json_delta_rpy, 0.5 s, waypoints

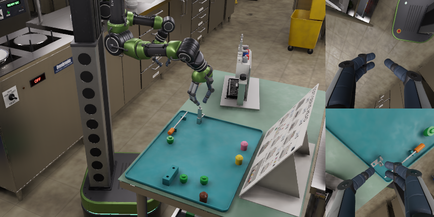R 418 -383 1014, -1 -10 -99, -90 -44 5, 22, tips 0 -20 146, 12 19 147, -12 19 146. L 249 227 910, 19 1 -98, -98 -4 -19, 20, tips 0 19 145, 12 -18 147, -12 -18 147. Base. Camera 288 -1719 1772, -2 86 -51, 100 2 0

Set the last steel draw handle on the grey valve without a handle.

{"right": {"position": {"x": -4.3, "y": -2.1, "z": -11.8}, "rotation": {"roll": 1.0, "pitch": 2.1, "yaw": -3.0}, "thumb": {"thumb_x": 0.0, "thumb_y": 0.1, "thumb_z": 0.0}, "index": {"index_x": 0.0, "index_y": -0.1, "index_z": 0.0}, "middle": {"middle_x": 0.0, "middle_y": -0.5, "middle_z": 0.0}}, "left": {"rotation": {"roll": -0.1, "pitch": 0.0, "yaw": 0.0}, "grip": 0.17, "thumb": {"thumb_x": 0.0, "thumb_y": 0.2, "thumb_z": 0.1}, "index": {"index_x": 0.0, "index_y": 0.1, "index_z": 0.0}, "middle": {"middle_x": 0.0, "middle_y": 0.1, "middle_z": 0.0}}}
